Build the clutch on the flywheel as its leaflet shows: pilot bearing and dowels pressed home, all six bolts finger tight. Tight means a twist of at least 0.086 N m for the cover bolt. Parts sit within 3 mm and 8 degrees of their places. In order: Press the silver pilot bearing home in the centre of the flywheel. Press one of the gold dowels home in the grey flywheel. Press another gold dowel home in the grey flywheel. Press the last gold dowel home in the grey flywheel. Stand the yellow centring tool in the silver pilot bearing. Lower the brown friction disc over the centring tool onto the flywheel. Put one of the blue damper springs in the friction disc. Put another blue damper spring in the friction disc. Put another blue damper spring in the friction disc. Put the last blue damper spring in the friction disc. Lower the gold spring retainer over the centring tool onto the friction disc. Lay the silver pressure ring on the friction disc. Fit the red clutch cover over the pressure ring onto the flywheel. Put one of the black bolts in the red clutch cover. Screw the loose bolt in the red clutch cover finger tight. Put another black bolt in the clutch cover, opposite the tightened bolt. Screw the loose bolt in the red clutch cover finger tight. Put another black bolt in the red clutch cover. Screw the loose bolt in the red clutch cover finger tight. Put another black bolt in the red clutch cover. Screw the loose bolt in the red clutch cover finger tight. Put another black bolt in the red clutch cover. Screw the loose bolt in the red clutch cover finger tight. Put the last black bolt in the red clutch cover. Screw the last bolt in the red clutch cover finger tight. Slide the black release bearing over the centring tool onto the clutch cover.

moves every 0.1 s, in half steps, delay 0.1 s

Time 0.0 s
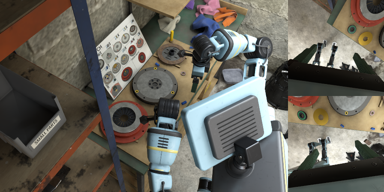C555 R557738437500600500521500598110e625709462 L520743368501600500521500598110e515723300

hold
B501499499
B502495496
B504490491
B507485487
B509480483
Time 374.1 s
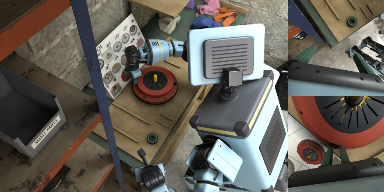C555 R483794480501600500547500412014e559744492 L502773347491588547598499520110e545767269

hold
R500500500500504500500
R498500502500528500500
R498500502500556500500e502492498
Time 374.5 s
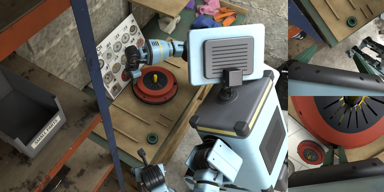C555 R483794480501600500544500410014e559744492 L502773347491588547598499520110e545767269

R499500504500570500500
R499500504500574500500
R499498504500574500500
R501498504500574500500
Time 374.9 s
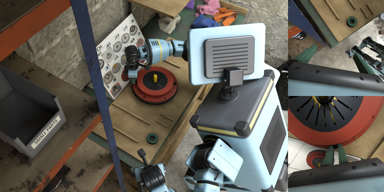C555 R483794480501600500494500400014e559743492 L502773347491588547598499520110e545766268

R501500504500570500500
R501500504500560500500
R500500502500536500500
R500500502500514500500
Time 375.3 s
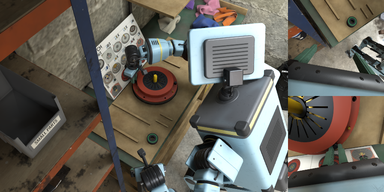C555 R484794481500600500449500414014e560743492 L502773347491588547598499520110e545766268

hold
hold
R500500500500500500515
R500500500500500500507
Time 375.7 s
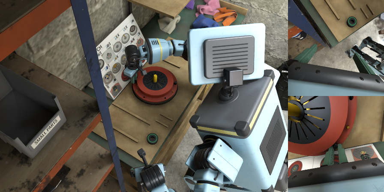C555 R484794481500600500447500415015e560743492 L502773347491588547598499520110e545766268

hold
hold
R500500500500494500500
R500500498500470500500
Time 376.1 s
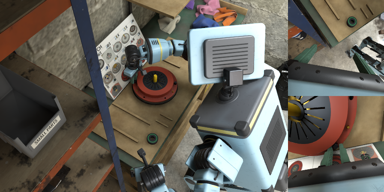C555 R484794481500600500447500415021e560743492 L502773347491588547598499520110e545766268

R497500496500444500500
R499500494500430500500
R501500496500426500500
R501500496500426500500
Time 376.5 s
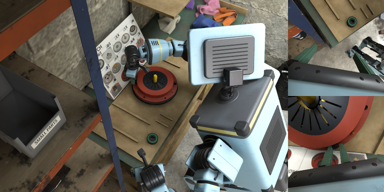C555 R483794480501600500486500401021e559743492 L502773347491588547598499520110e545766268

R499500496500428500500
R501500496500430500500
R502500498500438500500
R500500498500464500500
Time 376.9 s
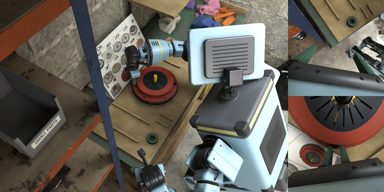C555 R484794480501600500538500407021e559744492 L502773347491588547598499520110e545766268

R500500498
hold
R500500500500500500479
hold
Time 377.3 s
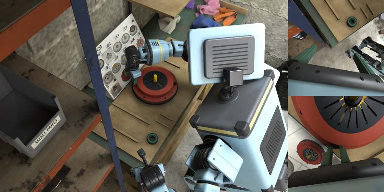C555 R483794479501600500547500412019e559744492 L502773347491588547598499520110e545766268

hold
hold
R500500500498506500500
R500500500498530500500
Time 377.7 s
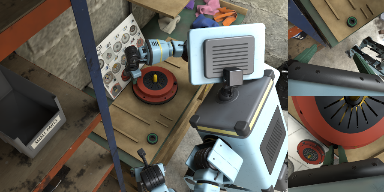C555 R483794480501600500547500412014e559744492 L502773347491588547598499520110e545766268

R500500502500556500500
R500500502500570500500
R501500504500572500500
R501500504500574500500
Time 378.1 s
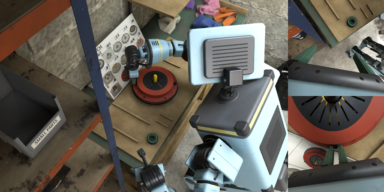C555 R483794480500600500508500400014e560744492 L502773347491588547598499520110e545766268

R501500504500576500500
R501500504500570500500
R503500504500560500500e502490502 Le498500500
R502500502500536500500
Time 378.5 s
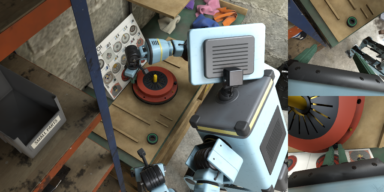C555 R484794481500600500457500410014e560743492 L502773347491588547598499520110e545766268

R500500500500514500515
R500500500500502500507
hold
hold
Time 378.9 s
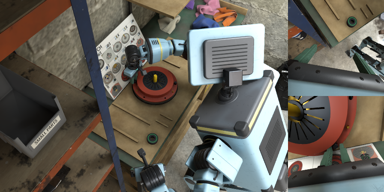C555 R484794481500600500447500415021e560742493 L502773347491588547598499520110e545766268

R500500500500494500500
R500500498500470500500
R500500498500444500500
R499500496500430500500
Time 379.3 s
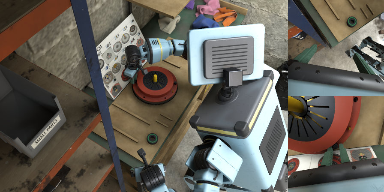C555 R484794481500600500460500408021e560742493 L502773347491588547598499520110e545766268

R499500496500426500500
R499500496500426500500
R501500496500426500500
R501502496500430500500
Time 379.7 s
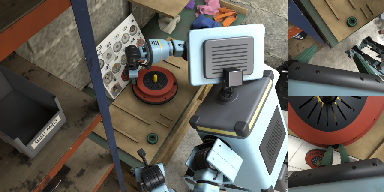C555 R483794480500600500513500401021e560743492 L502773347491588547598499520110e545766268

R499502496500440500500
R500500498500464500500
hold
R500500500500498500500
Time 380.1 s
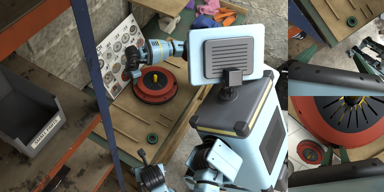C555 R483794479500600500547500412021e560744492 L502773347491588547598499520110e545766268

R500500500
R500500500500500500479
hold
hold
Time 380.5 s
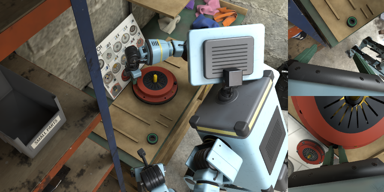C555 R483794479500600500547500412014e560744492 L502773347491588547598499520110e545766268

hold
R500500500500516500500
R500500502500544500500
R501500504500564500500
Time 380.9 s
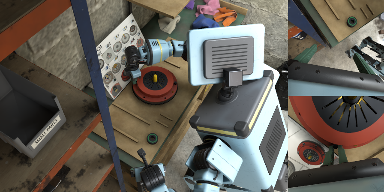C555 R483794480500600500540500408014e560744492 L502773347491588547598499520110e545766268

R501500504500572500500
R501500504500576500500
R501500504500576500500
R503498504500572500500
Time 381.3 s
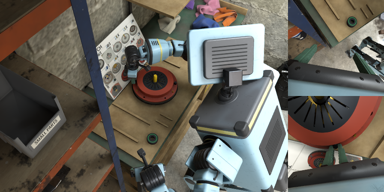C555 R483794481500600500487500401014e560743492 L502773347491588547598499520110e545766268

R502498502500566500500
R502498502500550500500
R502498500500524500500
hold
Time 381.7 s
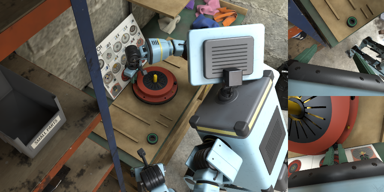C555 R484794481500600500448500415014e560743493 L502773347491588547598499520110e545766268

hold
R502498498500500498514
R502498498500500498507
hold
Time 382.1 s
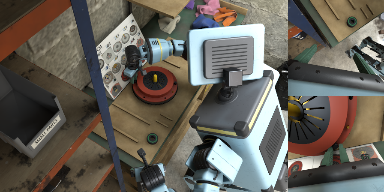C555 R484794481500600500447500415026e560743492 L502773347491588547598499520110e545766268

hold
R500500502500494500500
R500500500500470500500
R500500498500444500500
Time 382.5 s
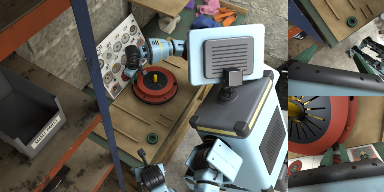C555 R484794481501600500450500413021e560743492 L502773347491588547598499520110e545766268

R497502496500430500500
R497502496500426500500
R499500496500426500500
R501500496500426500500
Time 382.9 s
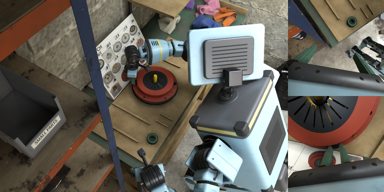C555 R483794480501600500499500400021e559744492 L502773347491588547598499520110e545766268

R501500496500430500500
R500500498500440500500
R500500498498464500500
R500502498498486500500
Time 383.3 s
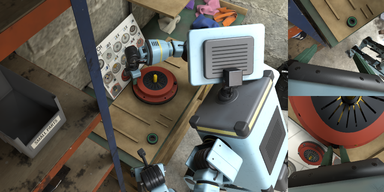C555 R483794480501600500545500411021e559744492 L502773347491588547598499520110e545766268

R500500500
hold
R500500500500502500479
R500500500
hold
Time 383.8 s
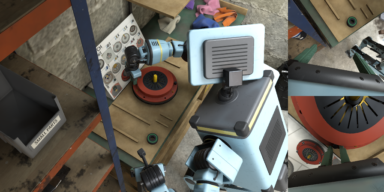C555 R483794479500600500547499412020e559744492 L502773347491588547598499520110e545766268

hold
R500500500500502500500
R500500500500516500500
R500500502500530500500
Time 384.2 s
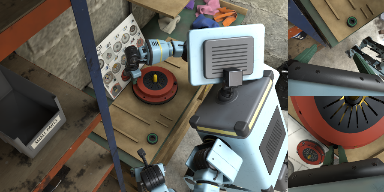C555 R483795480500600500545499411014e559744492 L502773347491588547598499520110e545766268

R500500502500536500500
R500500502500538500500
R500500502500536500500
R500500502500532500500
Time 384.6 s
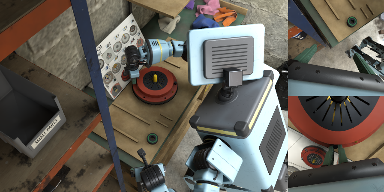C555 R483795480500600500521500402014e560744492 L502773347491588547598499520110e545766268

R500500502500528500500e498492498
R500500500500524500500
R500500500
R500500500500506500500
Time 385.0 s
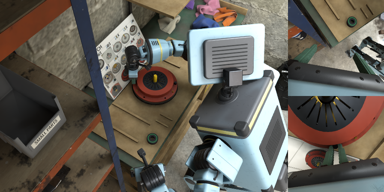C555 R483795480500600500504500400014e560743492 L502773347491588547598499520110e545766268

hold
hold
R500500500500502500515
R500500500500502500506
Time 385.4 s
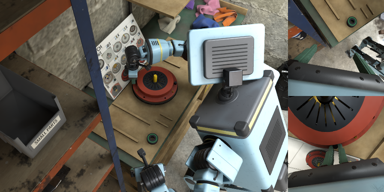C555 R483795480500600500503500400014e560743492 L502773347491588547598499520110e545766268

hold
hold
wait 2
R500488500
R500474502500500500504
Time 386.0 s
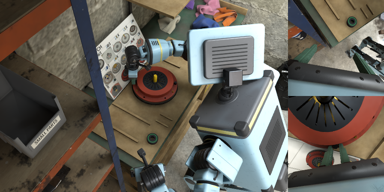C555 R483795480500600500502500400020e560743492 L502773347491588547598499520110e545766268

R505462505500496500500
R514460509500494500500
R537472521500486500500
R560490530500478498500
